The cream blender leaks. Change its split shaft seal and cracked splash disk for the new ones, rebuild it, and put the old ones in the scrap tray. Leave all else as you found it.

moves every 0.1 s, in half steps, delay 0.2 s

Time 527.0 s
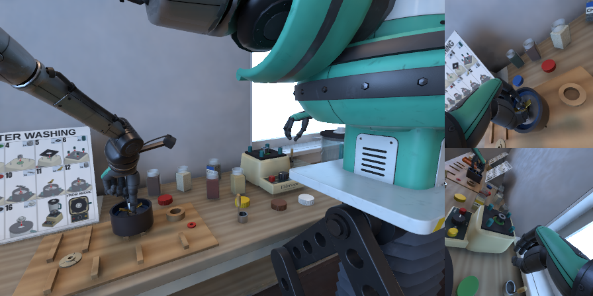C513 R573546486474596502404474506010t515535624i521559625m504560625r488560622l473562609e633452429 L435566379500600499550500413014t515474625i515432625m506457574r490460566l479461560e443470288

L500498500500552500500
L500498500500548500500
L500500500500546500500
L500500500500544500500
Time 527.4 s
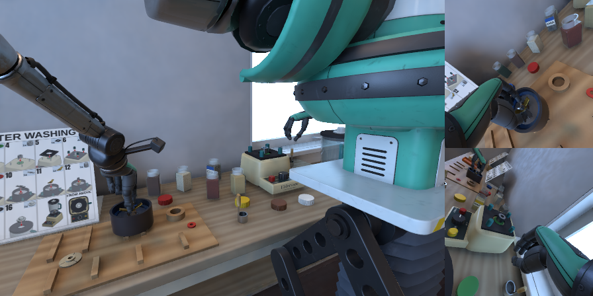C513 R573546486474596502404474506010t515535624i521559625m504560625r488560622l473562609e633452429 L436566379499600499516499401014t515474625i515432625m506457574r490460566l479461560e443467288

L501500498500544500500
L501498498500548500500
L502498501500552500500
L503498502501554498500
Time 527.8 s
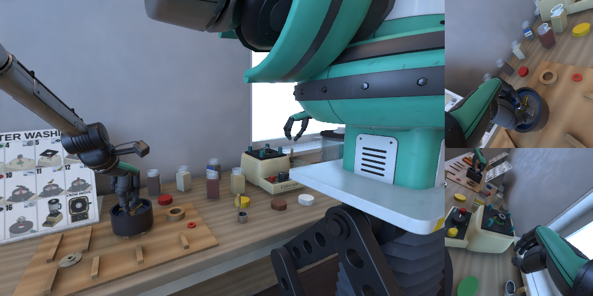C513 R573546486474596502404474506010t515535624i521559625m504560625r488560622l473562609e633452429 L435566379499600499485499401014t515474625i515432625m506457574r490460566l479461560e442468289

L503498502499550497500
L502498501501540498500
L502498501500526500500
L501498498500512500500
